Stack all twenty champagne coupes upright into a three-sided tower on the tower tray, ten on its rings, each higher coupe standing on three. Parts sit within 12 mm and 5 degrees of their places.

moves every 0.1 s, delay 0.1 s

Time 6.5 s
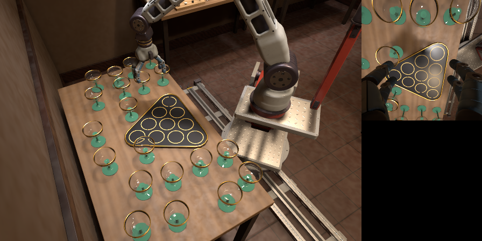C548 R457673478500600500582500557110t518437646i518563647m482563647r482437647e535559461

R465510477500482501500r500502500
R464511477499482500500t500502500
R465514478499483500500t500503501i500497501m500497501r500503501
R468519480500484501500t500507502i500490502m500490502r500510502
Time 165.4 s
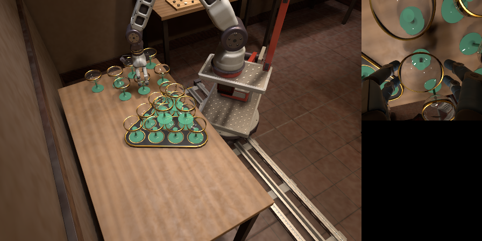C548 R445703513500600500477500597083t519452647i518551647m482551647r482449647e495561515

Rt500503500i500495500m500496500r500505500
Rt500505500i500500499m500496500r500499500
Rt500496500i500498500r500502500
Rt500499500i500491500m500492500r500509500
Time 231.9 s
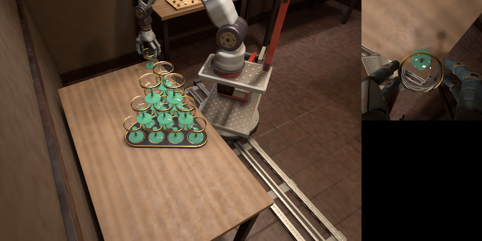C548 R450703571500600500411500545084t519451647i518551647m482550647r482449647e499563547

Rt500504500i500496500m500495500r500504500
Rt500505500i500496500m500495500r500498500
Rt500495500i500499500m500498500r500501500
Rt500498500i500493500m500493500r500508500
Rt500503500i500487499m500488499r500514499
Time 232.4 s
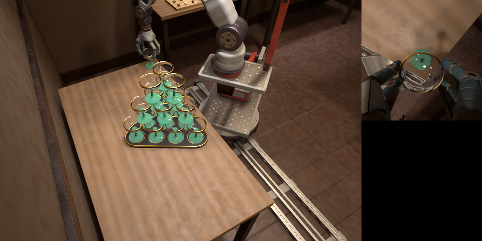C548 R449703571500600500411500545076t519452647i518545647m482543647r482453647e499563547

Rt500508499i500485498m500486498r500516498
hold
Rt500505500r500516499
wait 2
R500493500i500488499
R500485500
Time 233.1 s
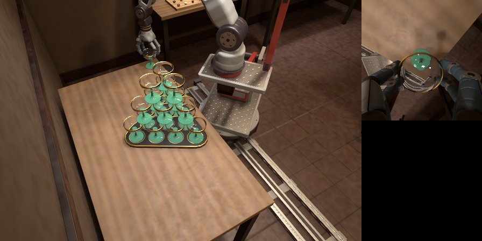C548 R450703570500600500411500545072t519454647i518542647m482540646r482454647e499562547

R500477500
R500470500
R500461500
R500455499
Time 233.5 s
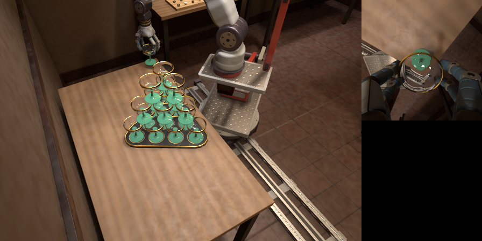C548 R450694570500600500411500545072t519454647i518542647m482540646r482454647e504558544

R501450497
R502448494
R503449486
R505454477
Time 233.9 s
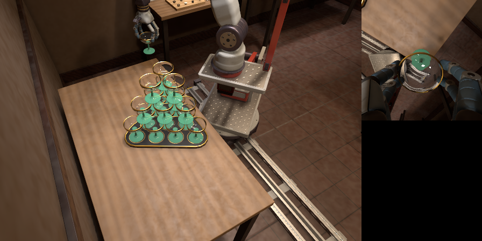C548 R450673569500600500411500545072t519454647i518542647m482540646r482454647e516550538

R507459469
R509463463500501500500
R510466460
R510467459
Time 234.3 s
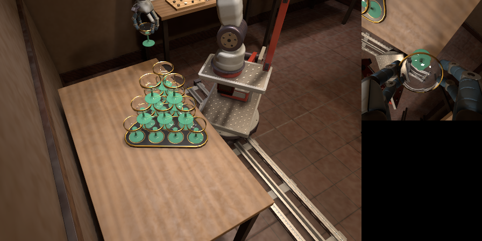C548 R453653554499600501411499546072t519454647i518542647m482540646r482454647e533543526

R509467459499501499500
R509467459
R509467459
R510467458
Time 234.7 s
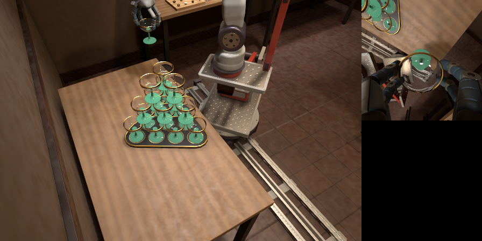C548 R457641539500600501412500547072t519454647i518542647m482540646r482454647e543541522

R510468458499501500500
R510469457
R510472455
R510477453500501500500
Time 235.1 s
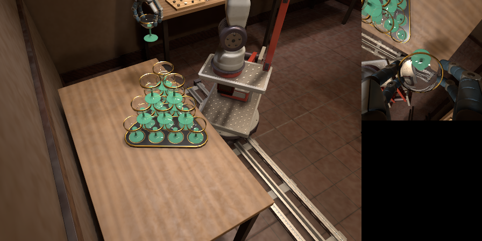C548 R462626519500600500412500548072t519454647i518542647m482540646r482454647e555540518

R511482451
R512486450499501499500
R512491449499501499500
R511496448499501500500
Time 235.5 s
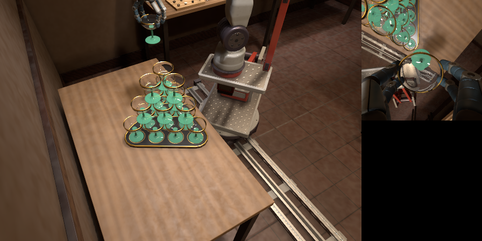C548 R467619500500600501413499549072t519454647i518542647m482540646r482454647e558540519

R511500448499502500500
R511502448
R512503448499501500500
R512503448499501500500
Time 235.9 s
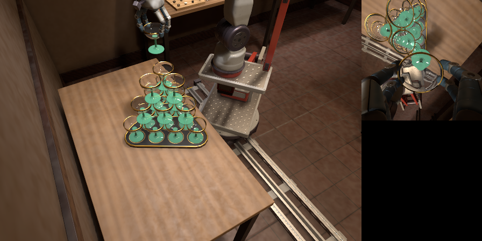C548 R472618475500600501414499551072t519454647i518542647m482540646r482454647e555540517

R511503450
R509504454499501500500
R507508463499501500500
R506512473499501499500
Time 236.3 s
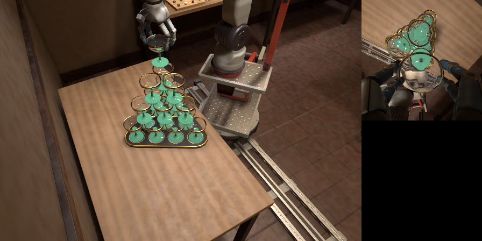C548 R477620455499600501414499552072t519454647i518542647m482540646r482454647e550541512

R504514484
R501513492
R500508498
hold
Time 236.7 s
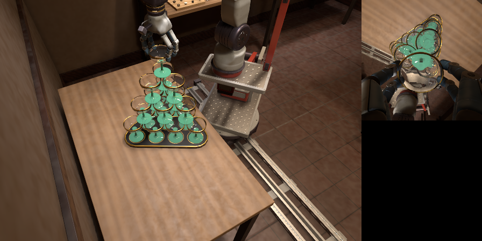C548 R478625449500600500415500552072t519454647i518542647m482540646r482454647e548541510

R500500500
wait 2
R500499500
R500500500
R499502500
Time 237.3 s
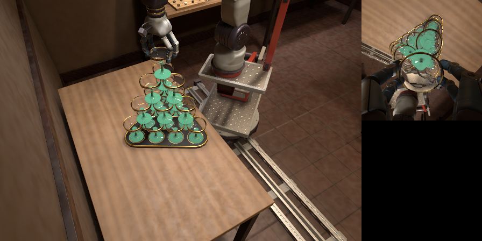C548 R478626449500600500415500552072t519454647i518542647m482540646r482454647e548541510

R498504499
R499504499
R500503500
R500502501
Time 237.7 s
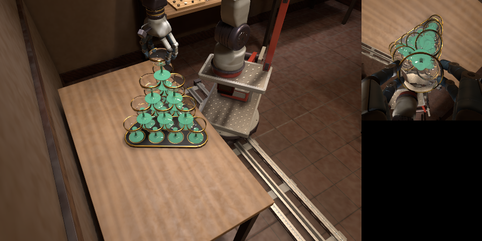C548 R478627449500600500415500552072t519454647i518542647m482540646r482454647e547541509

R500502500
hold
hold
hold
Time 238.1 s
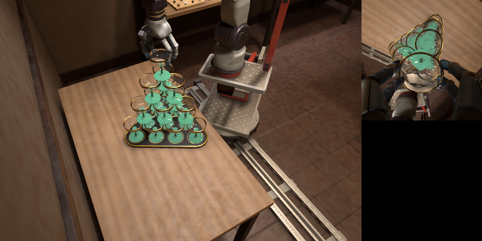C548 R478628449500600500415500552074t519453647i518543647m482541647r482453647e547541509

Rt500503500i500494500m500494500r500508500
Rt500499500i500500501m500499500r500500501
Ri500501500m500501500r500499500
Rt500499500
Rt500499500i500501500m500501500r500499500
Ri500501500m500501500r500499500
Rt500495500i500505500m500505500r500495500
Rt500492500i500510500m500512500r500492500
Rt500490500i500512500m500515500r500490500
Rt499491500i500511500m500513500r500491500
Rt499495500
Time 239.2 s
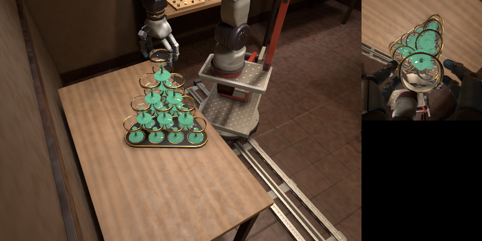C548 R478628449500600500415500552093t519444647i518553647m482552647r482445647e547541509

Rt500499500r500498500
hold
hold
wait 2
R500491500t500498500i500502500m500502500r500499500
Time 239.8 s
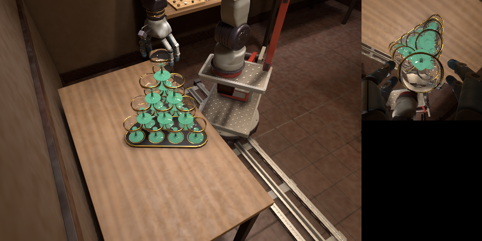C548 R478628449500600500415500552103t519440647i518559647m482560647r482440647e547541509

R499480500
R500473501t500497500i500504500m500503500r500497500
R500472502t500499500i500502500m500502500r500498500
R499471508t500496500i500504500m500504500r500496500
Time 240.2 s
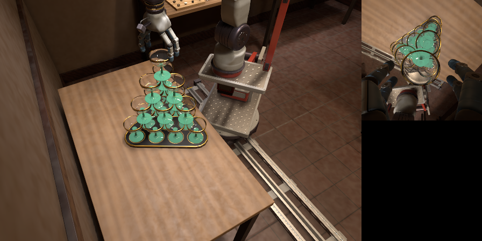C548 R478621449500600500415500552107t519438647i518561647m482561647r482438647e548541510

R498474517t500499500i500502500m500502500r500499500
R496483532t500497500i500504500m500504500r500497500
R494492545t500499500i500501500m500501500r500499500
R493498551t500497500i500503500m500503500r500497500
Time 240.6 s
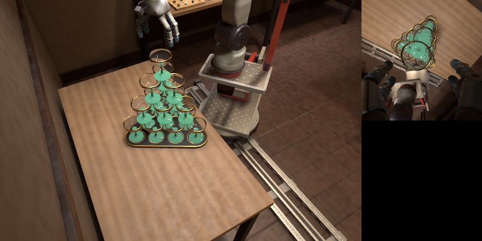C548 R477610459500600500415501552116t519434647i518566647m482566647r482434647e554540516

R494500552i500501500m500501500
R493500553t500497500i500503500m500503500r500497500
R494500553t500499500i500501500m500501500
R494500553t500498500i500502500m500502500r500498500
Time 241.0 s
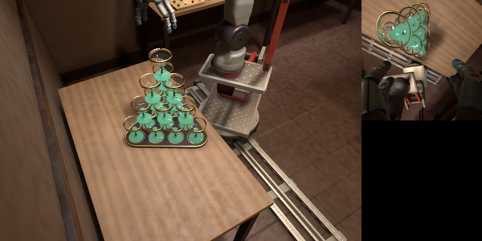C548 R474610482501600499415501552122t519431647i518569647m482569647r482431647e561540520

R494500553
R494500553t500498500i500502500m500502500r500498500
R494501553
R494500553t500498500i500502500m500502500r500498500
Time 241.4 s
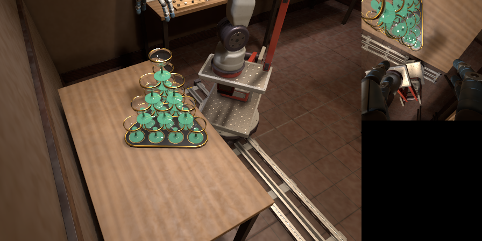C548 R472610501501600499415501552125t519429647i518571647m482571647r482429647e564540520

R494500552
R494500548t500498500i500502500m500502500r500499500
R494500541r500499500
R495500531
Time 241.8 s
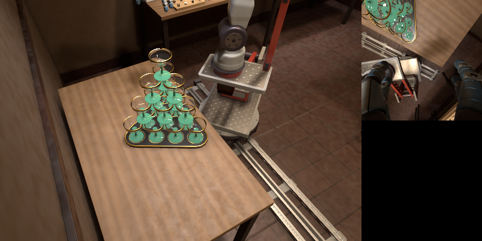C548 R469610523501600499415501552126t519427647i518573647m482573646r482427647e563540518

R497500521
R499500511
hold
hold
